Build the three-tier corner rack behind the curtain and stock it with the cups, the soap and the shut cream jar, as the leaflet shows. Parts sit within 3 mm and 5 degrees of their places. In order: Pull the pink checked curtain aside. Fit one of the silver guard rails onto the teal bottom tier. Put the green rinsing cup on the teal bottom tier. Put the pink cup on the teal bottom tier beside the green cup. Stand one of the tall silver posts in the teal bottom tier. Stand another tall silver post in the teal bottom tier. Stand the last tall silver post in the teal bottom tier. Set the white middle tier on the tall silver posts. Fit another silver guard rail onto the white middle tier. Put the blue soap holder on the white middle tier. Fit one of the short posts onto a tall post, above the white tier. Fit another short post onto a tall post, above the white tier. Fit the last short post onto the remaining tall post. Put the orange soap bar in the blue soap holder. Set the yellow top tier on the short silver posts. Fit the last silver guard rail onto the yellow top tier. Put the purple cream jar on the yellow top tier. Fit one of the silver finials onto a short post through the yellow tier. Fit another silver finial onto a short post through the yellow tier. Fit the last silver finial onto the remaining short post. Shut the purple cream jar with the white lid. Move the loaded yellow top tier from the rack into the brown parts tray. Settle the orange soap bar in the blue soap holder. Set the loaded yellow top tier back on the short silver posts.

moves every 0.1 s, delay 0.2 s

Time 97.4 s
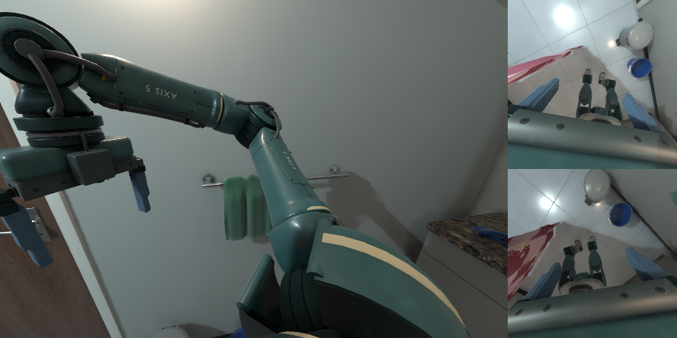C519 R446541300501600500545500589110e503508343 L403541230499600500545500589110e402510160 E437520

B502497495
B502497495
B503497494
B503497493
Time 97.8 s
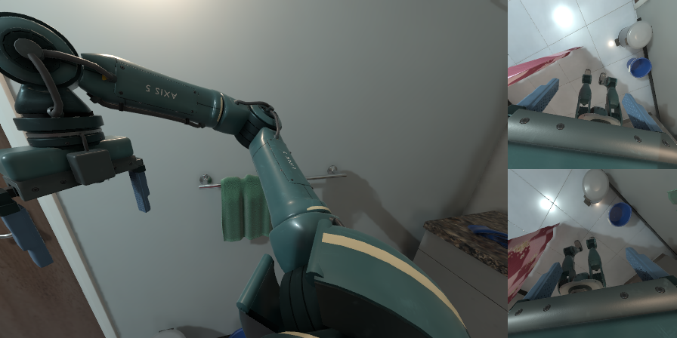C519 R446541300501600500545500589110e503508343 L403541230499600500545500589110e402510160 E437520

B503497493
B503497493
B503496493
B503496492
